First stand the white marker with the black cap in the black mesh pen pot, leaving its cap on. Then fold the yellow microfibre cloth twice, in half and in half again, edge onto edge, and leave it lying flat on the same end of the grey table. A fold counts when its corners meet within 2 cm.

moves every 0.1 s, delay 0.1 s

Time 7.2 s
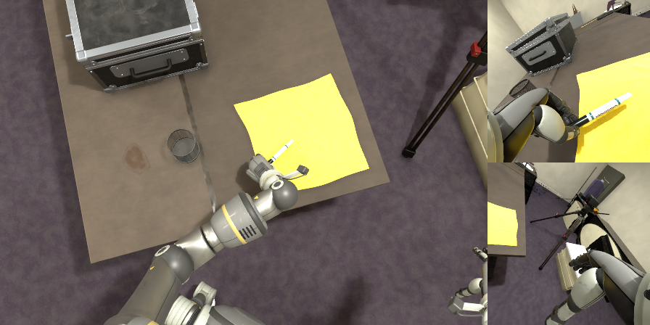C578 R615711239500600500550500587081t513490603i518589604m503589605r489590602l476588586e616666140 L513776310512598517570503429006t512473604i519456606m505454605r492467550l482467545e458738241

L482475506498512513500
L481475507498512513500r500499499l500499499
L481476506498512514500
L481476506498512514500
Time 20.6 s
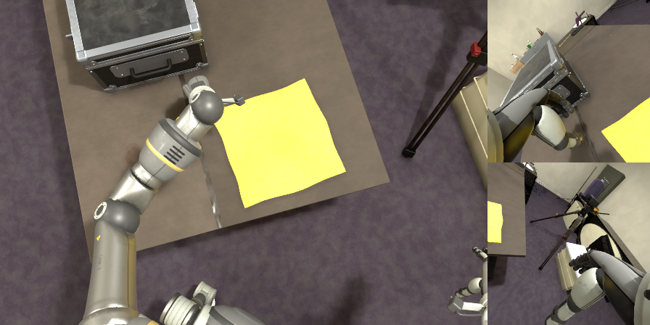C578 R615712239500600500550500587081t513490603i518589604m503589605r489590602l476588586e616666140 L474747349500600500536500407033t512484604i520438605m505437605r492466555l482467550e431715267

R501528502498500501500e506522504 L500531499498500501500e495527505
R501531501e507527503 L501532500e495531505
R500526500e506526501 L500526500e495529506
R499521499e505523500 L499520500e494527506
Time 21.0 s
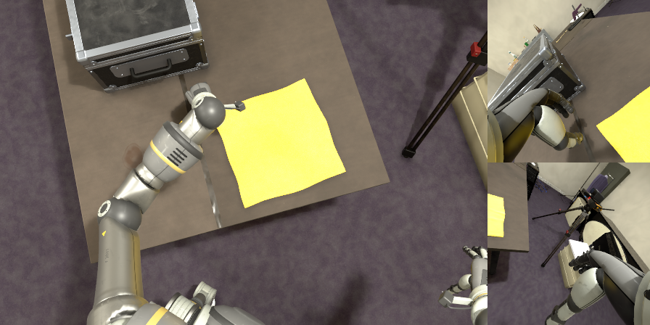C578 R615723239499600497550503587081t513490603i518589604m503589605r489590602l476588586e619674142 L474759349499600497536498407033t512484604i520438605m505437605r492466555l482467550e430724268

R500518500e505522500 L500517500e495525506
R500517500501500500500e504521499 L500516501501500500500e495524506
R500511499e503519498 L501509502e494522507
R499502499502500499500e502514497 L501501501502500499500e495516507
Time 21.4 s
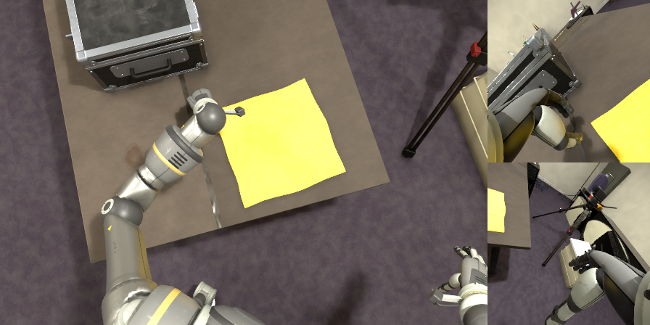C578 R615731239499600498550502586081t513490603i518589604m503589605r489590602l476588586e621684142 L474768349499600498536499407033t512484604i520438605m505437605r492466555l482467550e427735271

R500497500 L501496501
R500497499 L500496500
hold
hold
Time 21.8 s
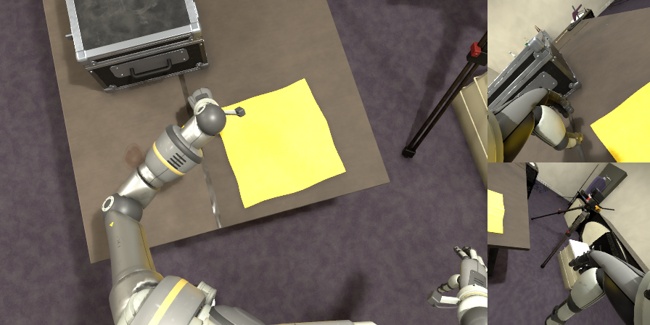C578 R615731239500600500550500586081t513490603i518589604m503589605r489590602l476588586e621687141 L474766349500600501536501407033t512484604i520438605m505437605r492466555l482467550e426739273

L501506500
L503515500
L507528501
L511540501
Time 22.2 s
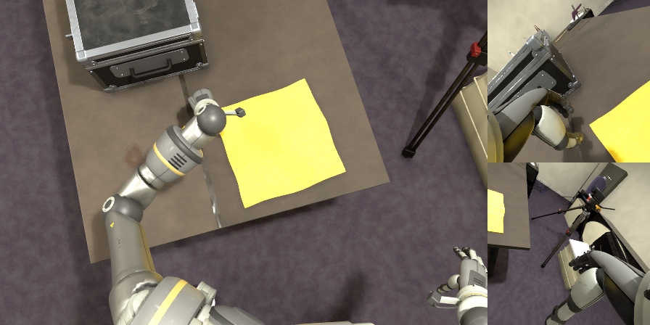C578 R615731239500600500550500586081t513490603i518589604m503589605r489590602l476588586e621687141 L475769349500600500536500407033t512484604i520438605m505437605r492466555l482467550e427740272

L512544501
L509538501
L506529501
L503521500
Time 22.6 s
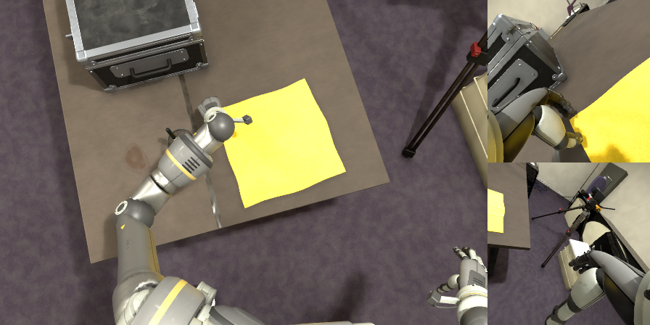C578 R615732239500600500550500586081t513490603i518589604m503589605r489590602l476588586e621687141 L479786350500600500536500407034t512484604i520438605m505437605r492466555l482467550e432745270

L501516499t500498500i500501500m500502500
L501509498t500496500i500504500m500504500
L501507495t500495500m500505500
L502507494i500504500m500505500
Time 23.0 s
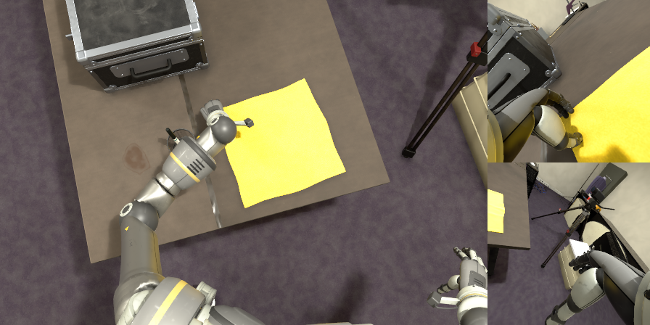C578 R615731238500600500550500586081t513490603i518589604m503589605r489590602l476588586e621687141 L480791350500600501536501407032t512483604i520439605m505439605r492466555l482467550e434747269

L501507493t501495500i500505500m500505500
L502506493t501493500i500508500m500504500
L502506494t501497500i500504500m500504500
L502506494t500498500i500504500m500504500
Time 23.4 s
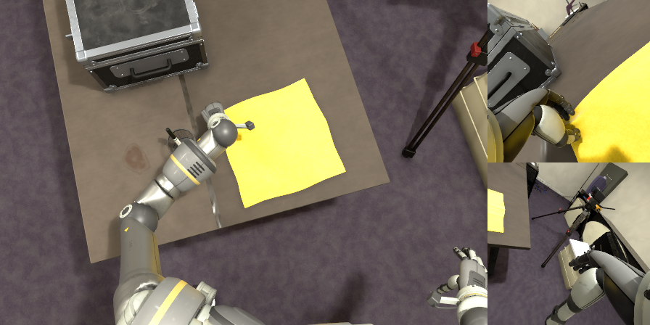C578 R615732239500600500550500586081t513490603i518589604m503589605r489590602l476588586e621687141 L480791348500600501536501407021t512477604i520443605m505444605r492466555l482467550e434748268

Lt500498500i500504500m500504500
L501506496t500499501m500504501
Lt500499501i500505500m500504501
Lt500498501i500505500m500504501
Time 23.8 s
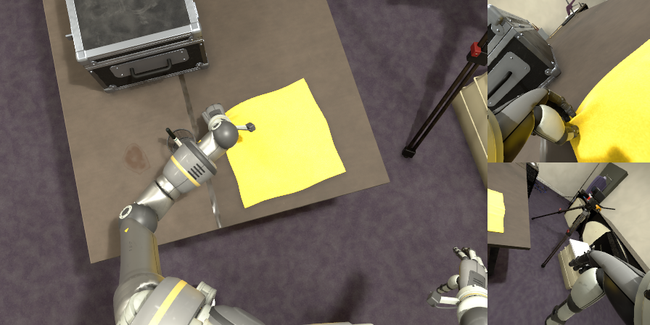C578 R615732239500600500550500586081t513490603i518589604m503589605r489590602l476588586e621687141 L481791347500600501536501407011t512472604i520448605m505449605r492466555l482467550e434748267

Lt500497500i500505500m500505500
Lt500496500i500505500m500505500
L500507498t500495500i500506500m500506500
Li500506500m500501500
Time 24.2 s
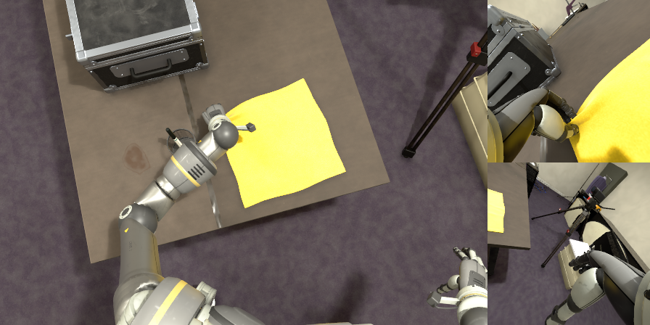C578 R615732239500600500550500586081t513490603i518589604m503589605r489590602l476588586e621687141 L481791347500600501536501407005t512470605i520453606m506452606r492466555l482467550e434748267

Lt500499499i500507498
Lt500498499i500500499m499500499
L500505498t500501499i499491499m499496499
L500502499t501497499i499492499m499500499
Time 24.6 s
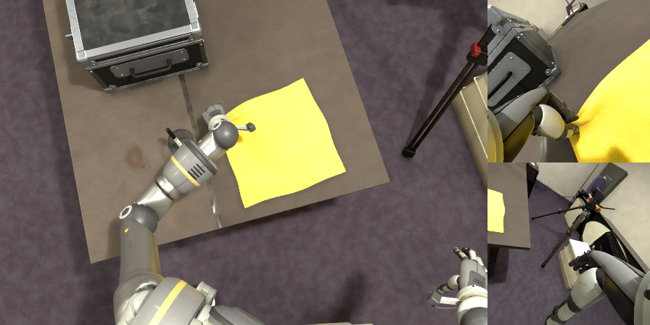C578 R615732239500600500550500586081t513490603i518589604m503589605r489590602l476588586e621687141 L481791347500600501536501407003t512471605i521458606m506453606r492466555l482467550e434748267

L497501505t501500499i499489497m500497499e498496505
L495500510t501505500i499486498m500494500
L496500508t501510499i499485498m500488499
Lt501514499i500491501m500485499
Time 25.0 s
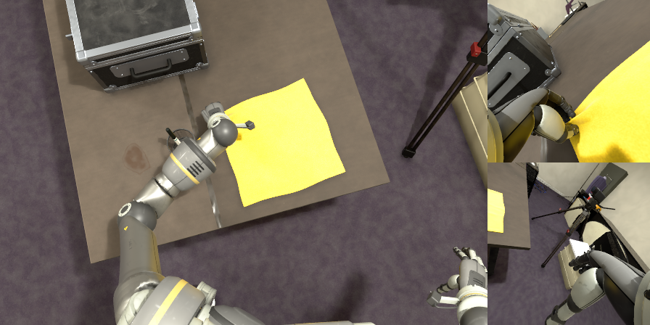C578 R615732239500600500550500586081t513490603i518589604m503589605r489590602l476588586e621687141 L480791349500600500536500407012t513472604i519446603m505449604r492466555l482467550e433747269

L500503500t501517499i501494502m500486500
L500506500t500515499i501498502m500494501
L500506500t499507500i501499501
L500506499t499500502i501500501
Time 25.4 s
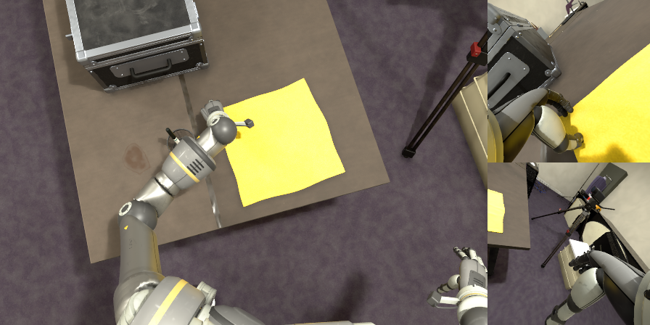C578 R615731239500600500550500586081t513490603i518589604m503589605r489590602l476588586e621687141 L480791350500600500536500407038t513487603i519437605m505435604r492466555l482467550e434747269

L501506496t499498502i501503501m500503501
L502506494t499496501i500504500m500505501
L502507493t499494500i500505500m500509501
L502507493t499492500i500507500m500505500
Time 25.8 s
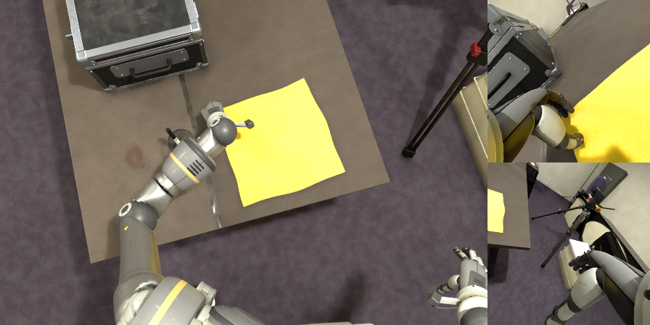C578 R615732239500600500550500586081t513490603i518589604m503589605r489590602l476588586e621687141 L480791349500600501536501407034t513485604i520438605m505438605r492466555l482467550e433747269

L502507492t500491500i500509500m500505500
L502507493t499498500i500505500m500505500
L502507494t499497500i500506499
L501507495t499498501i500506500m500504501
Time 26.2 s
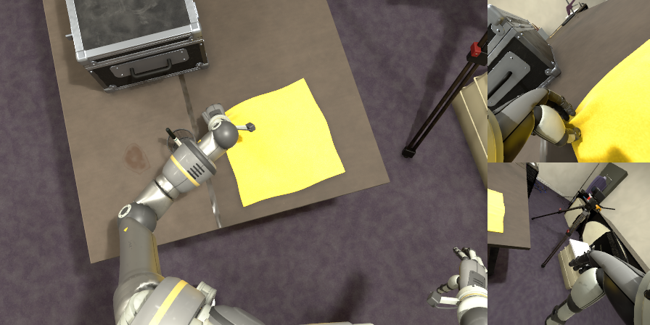C578 R615732239500600500550500586081t513490603i518589604m503589605r489590602l476588586e621687141 L481791347500600501536501407018t513476604i520445606m505445605r492466555l482467550e433747268

L501507495m500504500
Lt500498500i500505500m500504500
Lt499496500i500506500m500505500
Li500506500m500504500
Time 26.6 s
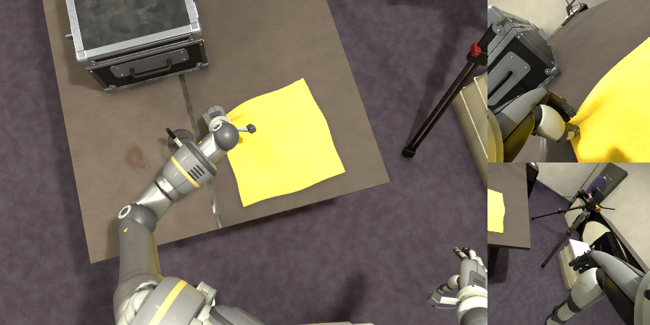C578 R615732239500600500550500586081t513490603i518589604m503589605r489590602l476588586e621687141 L481791346500600501536501407009t513472604i520451606m505450605r492466555l482467550e433748267

Li500506500m500504500
Lt499495500i499507499m500505500
Lt499494500i499502499m500505500
Lt499498499m500506499
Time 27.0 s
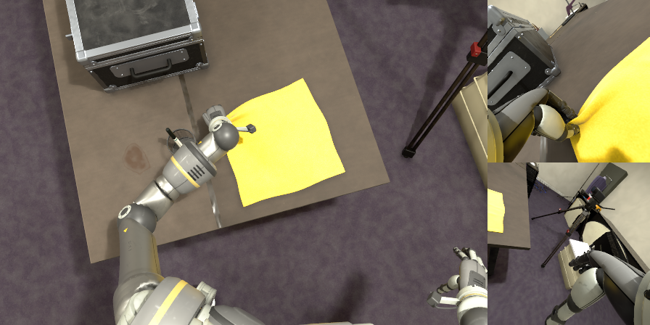C578 R615732239500600500550500586081t513490603i518589604m503589605r489590602l476588586e621687141 L481791346500600501536501407004t513471605i521456606m505453606r492466555l482467550e433748267

Lt500492498i499506498m500504498
Lt501481493i497513496m499509495r500500498l500500499
Lt503471487i495518493m499513493l500500498
Lt503467484i494518492m499515492r500500497
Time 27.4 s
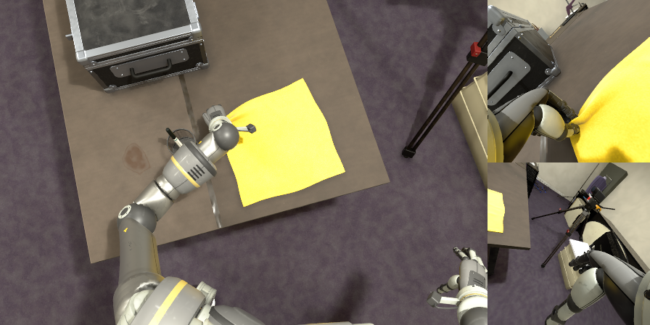C578 R615732239500600500550500586081t513490603i518589604m503589605r489590602l476588586e621687141 L481791346500600501536501407003t513471605i521456606m505454606r492466555l482467550e433748267

Lm500514492l501500498
Lr500500498l501500498
Lr500500498
Lr500500498l500500498
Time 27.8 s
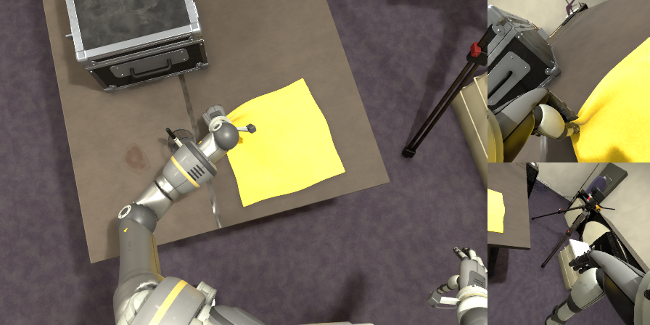C578 R615732239500600500550500586081t513490603i518589604m503589605r489590602l476588586e621687141 L481791346500600501536501407000t513470605i520458606m504457605r492467552l482467547e433748267

L501504495499501500500m499513492r500500498
L504493487501501500500r500500498l500500498
L506481479504501499500r500499498
L507469475507501498500l500499498
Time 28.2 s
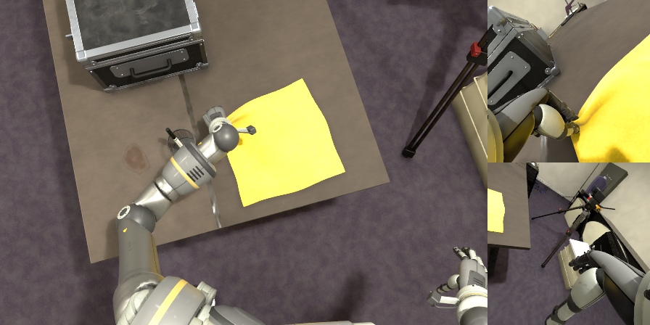C578 R615732239500600500550500586081t513490603i518589604m503589605r489590602l476588586e621687141 L482790344500600501535501406000t513470605i520458606m505457605r492467550l482467545e432748266

L508465473507501498500
L509465472506501498500i494517492r500499499e488498494
L509467472507501498500l500499499e490498495
L509470469508501498500e492500493
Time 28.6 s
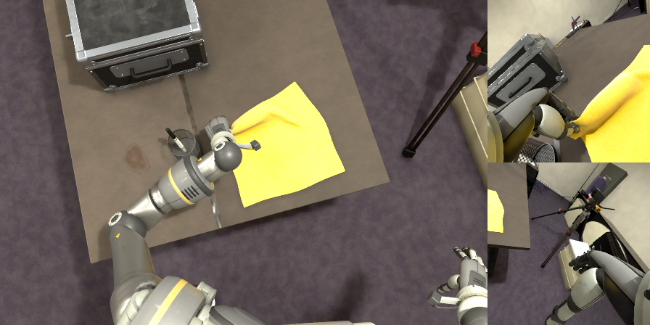C578 R615732239500600500550500586081t513490603i518589604m503589605r489590602l476588586e621687141 L486776333504599511534509406000t513470605i521458606m505457605r492466548l482466543e426748263

L510477464509501498500r500499499
L512489460510501497500
L513503459511501497500
L512517462511502497500
